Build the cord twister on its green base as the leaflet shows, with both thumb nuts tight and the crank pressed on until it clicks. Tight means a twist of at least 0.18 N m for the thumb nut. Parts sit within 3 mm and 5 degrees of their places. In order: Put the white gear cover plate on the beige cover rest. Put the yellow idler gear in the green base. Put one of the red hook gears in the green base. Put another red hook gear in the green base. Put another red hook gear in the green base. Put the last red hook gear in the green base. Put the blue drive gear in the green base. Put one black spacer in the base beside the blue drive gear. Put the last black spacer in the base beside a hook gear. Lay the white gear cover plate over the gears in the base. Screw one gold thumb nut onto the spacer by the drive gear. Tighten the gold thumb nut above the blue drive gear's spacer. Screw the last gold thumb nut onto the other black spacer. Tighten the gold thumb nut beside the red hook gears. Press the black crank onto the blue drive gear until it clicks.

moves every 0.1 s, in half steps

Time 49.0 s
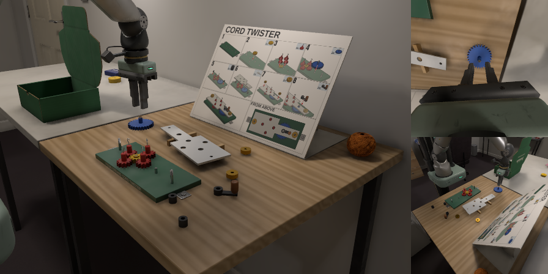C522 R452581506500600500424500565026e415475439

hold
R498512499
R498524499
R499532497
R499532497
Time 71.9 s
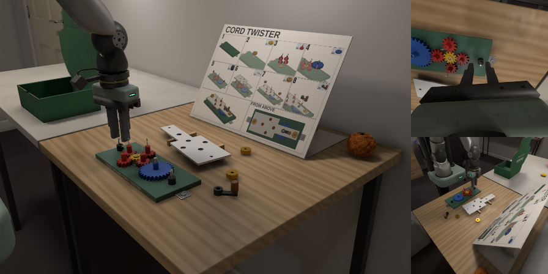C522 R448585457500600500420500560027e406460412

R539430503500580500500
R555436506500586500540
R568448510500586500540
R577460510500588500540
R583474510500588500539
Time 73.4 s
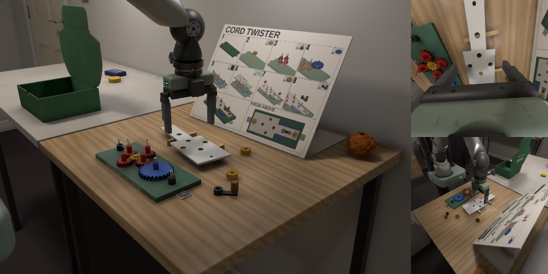C522 R490580462500600500586500552106e421472429

hold
R500512500
R501526498
R503534499
R501538498
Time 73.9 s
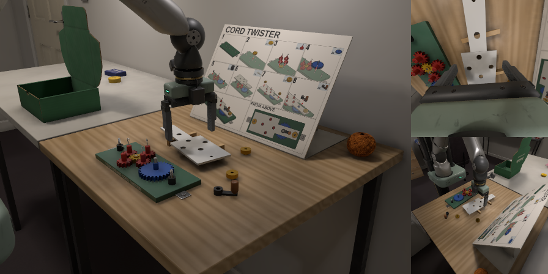C522 R490586462500600500585500552106e423474430

R500534500
R499526502
R499518502
R500510500
hold
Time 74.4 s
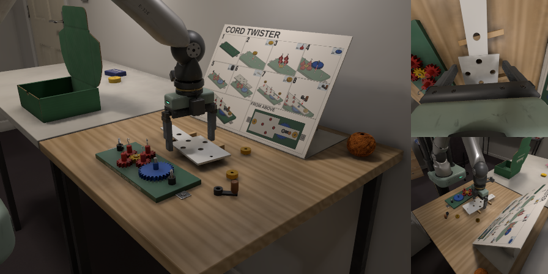C522 R490591462500600500585500552106e425476432

hold
R500500500500500500460
R500500500500500500460
R500500500500500500460
R500500500500500500490
R500498500500500500490
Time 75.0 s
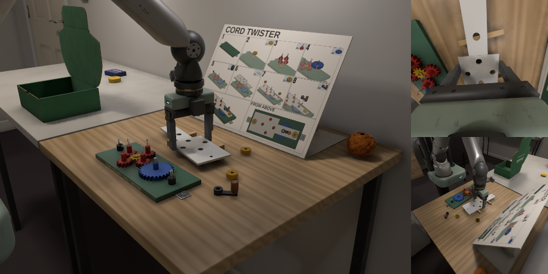C522 R490591462500600500585500552087e426476432

R500490500500500500490
R500478500
R500462500
R500454500
R498460499
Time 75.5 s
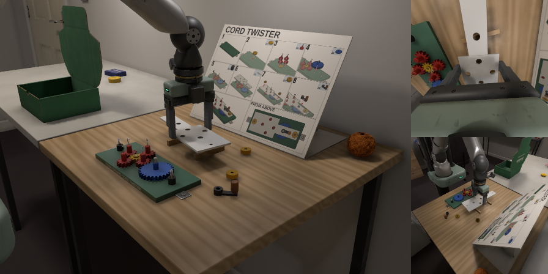C522 R490584462500600500585500552087e423474430

R500472500
R500486500
hold
hold
R497498496500490500500
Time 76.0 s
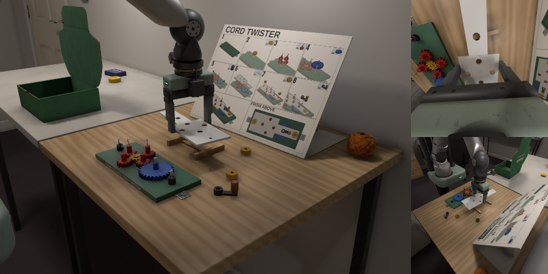C522 R490580462500600500585500552087e421472429

R493498492500474500500
R485498489500452500500
R481498484500434500500
R478496481500424500500
R474496479500418500500
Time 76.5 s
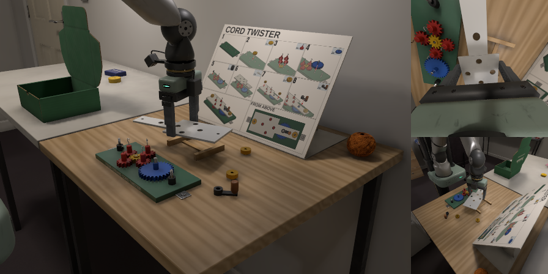C522 R485579458501600500543500590088e420469423

R474496479500414500500
R474494479499414502500
R474494479499416502500
R474494479500416500500
R474494479500414500500
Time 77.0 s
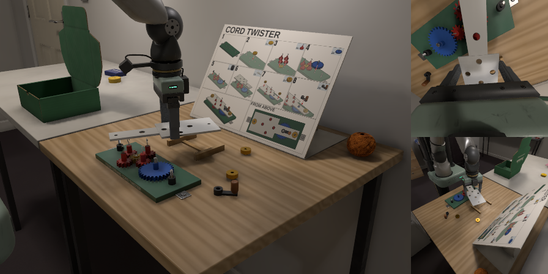C522 R478578452500600500462500593088e418465414

R474496479500414500500
R474496479500414500500
R474494479500414500500
R474494479500414500500
R477496478500414500500
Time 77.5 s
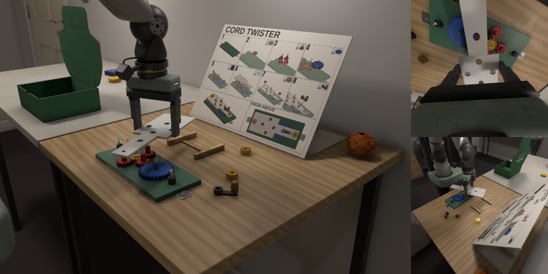C522 R471577446500600501406500534088e414461406

R474498479500414500500
R474498479500416500500
R474498479500416500500
R478500481500418500500
R481504484500428500500
